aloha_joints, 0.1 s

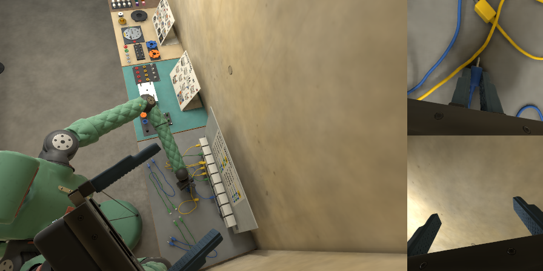R joints 113 1 0 83 42 -102 31, 635 -122 2211, 77 64 0, 59 -72 -36, 110. L joints 60 51 -99 105 55 -46 15, 682 203 868, 22 -27 -94, -77 -63 0, 15. Torso joints 931. Base. Camera 636 -172 2463, 9 45 -89, 100 -1 10
[1.052, 0.883, -1.723, 1.834, 0.961, -0.802, 0.262, 0.13, 1.969, 0.022, 0.004, 1.447, 0.729, -1.777, 0.538, 1.00, 0.931, 0.000, 0.000, 0.000]

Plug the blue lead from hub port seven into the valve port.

[1.057, 0.895, -1.721, 1.850, 0.962, -0.809, 0.263, 0.00, 1.969, 0.022, 0.004, 1.447, 0.729, -1.778, 0.539, 1.00, 0.931, 0.000, 0.000, 0.000]
